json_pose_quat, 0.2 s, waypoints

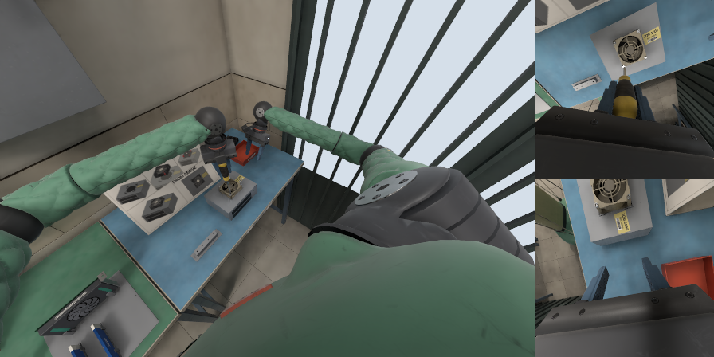R 684 -402 164, -12 41 -91, 96 28 0, 60. L 589 -207 264, 0 0 -100, -31 -95 0, 29. Base. Head -38 50. Camera 126 -55 772, 50 -39 -77, -62 -79 0
{"right": {"position": [0.684, -0.402, 0.164], "rotation": [0.173, -0.585, -0.782, -0.131], "gripper": 0.060}, "left": {"position": [0.589, -0.207, 0.264], "rotation": [0.001, 0.987, -0.159, -0.002], "gripper": 0.029}, "base": [0.000, 0.000, 0.000], "head": [-0.664, 0.871]}

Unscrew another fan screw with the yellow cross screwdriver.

{"right": {"position": [0.684, -0.402, 0.163]}, "left": {"position": [0.588, -0.208, 0.263], "rotation": [0.000, 0.926, -0.377, -0.003], "gripper": 0.000}}
